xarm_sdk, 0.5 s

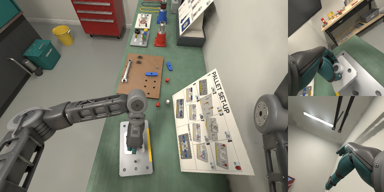R 605 -151 1692, 90 23 -37, 38 -1 92, 96, tips 15 -12 123, 21 106 124, 4 106 125, -13 107 122. L 321 64 1013, 0 0 -100, 100 4 0, 32, tips 16 -23 124, 23 -70 125, 6 -70 125, -10 -43 56. Base. Head 6 60. Camera 226 7 1597, 49 5 -87, 11 -99 0
right.set_servo_cartesian([604.6, -151.0, 1692.2, 111.8, -5.6, 102.1])
right.set_gripper_position(850)
right.move_thumb(15.0, -12.0, 123.1)
right.move_index(21.1, 105.7, 124.2)
right.move_middle(4.0, 106.4, 125.3)
right.move_ring(-12.5, 106.7, 121.6)
left.set_servo_cartesian([320.5, 64.3, 1012.5, -179.9, 0.2, 92.5])
left.set_gripper_position(283)
left.move_thumb(15.7, -22.9, 124.3)
left.move_index(23.1, -70.0, 125.2)
left.move_middle(6.0, -69.7, 125.2)
left.move_ring(-10.2, -43.3, 55.6)
base.move(0.0, 0.0, 0.0)
head.move(6.3, 60.2)

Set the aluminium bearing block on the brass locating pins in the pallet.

right.set_servo_cartesian([604.5, -151.0, 1692.2, 111.8, -5.6, 102.1])
right.move_index(21.1, 105.6, 124.3)
right.move_ring(-12.6, 106.7, 121.6)
left.set_servo_cartesian([315.6, 64.1, 990.7, -180.3, 0.0, 92.4])
left.set_gripper_position(150)
left.move_thumb(17.6, -49.8, 115.8)
left.move_index(21.2, -54.8, 121.2)
left.move_middle(5.8, -56.5, 120.5)
left.move_ring(-10.2, -42.8, 56.0)
base.move(0.2, 0.0, 0.0)
